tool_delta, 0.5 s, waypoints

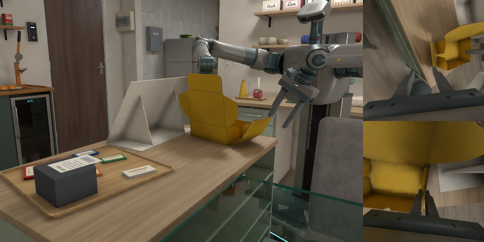R 113 277 1327, 0 100 0, -64 0 77, 10. L 366 218 1045, -30 88 36, -57 -47 67, 60. Base. Camera 345, 0 21 98, 100 0 0

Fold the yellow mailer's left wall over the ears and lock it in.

R500499507499500500490 L502502547479499500500 B500500500
